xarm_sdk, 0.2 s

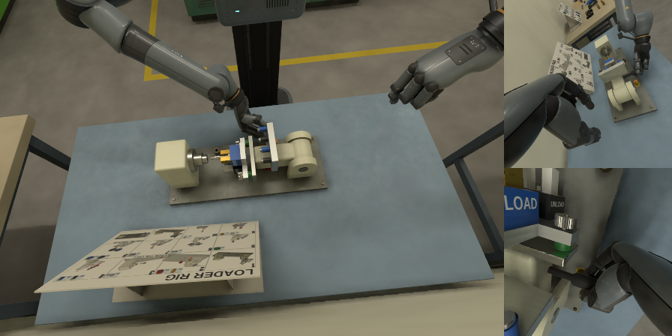R 465 -19 68, 45 86 -23, 0 -26 -97, 0, tips 15 35 122, 24 54 123, 6 45 119, -14 42 56. L 590 245 343, 0 0 -100, -26 97 0, 19, tips 16 -22 124, 26 -71 125, 6 -44 75, -13 -40 66. Base. Camera 882 -75 752, -40 -1 -92, 10 99 -5
right.set_servo_cartesian([464.7, -19.1, 67.9, -103.6, -6.6, -26.1])
right.set_gripper_position(0)
right.move_thumb(15.4, 35.0, 121.9)
right.move_index(24.2, 54.4, 122.9)
right.move_middle(5.6, 45.3, 118.9)
right.move_ring(-13.5, 42.4, 56.1)
left.set_servo_cartesian([590.0, 244.6, 343.4, -179.9, -0.1, -164.9])
left.set_gripper_position(169)
left.move_thumb(16.4, -21.9, 123.6)
left.move_index(25.7, -71.2, 125.2)
left.move_middle(5.6, -43.6, 74.6)
left.move_ring(-13.1, -40.3, 66.4)
base.move(0.0, 0.0, 0.0)

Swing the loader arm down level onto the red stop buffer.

right.set_servo_cartesian([464.2, -27.0, 61.0, -102.6, -6.1, -26.8])
right.set_gripper_position(4)
right.move_thumb(20.2, 60.1, 111.6)
right.move_index(22.4, 37.4, 114.4)
right.move_middle(5.6, 41.3, 115.9)
right.move_ring(-13.4, 42.5, 56.1)
left.set_servo_cartesian([590.4, 242.6, 343.6, -180.0, -0.1, -164.9])
left.move_thumb(16.4, -22.0, 123.6)
left.move_index(25.1, -71.2, 125.2)
left.move_middle(5.6, -43.7, 74.7)
left.move_ring(-13.2, -40.2, 66.5)
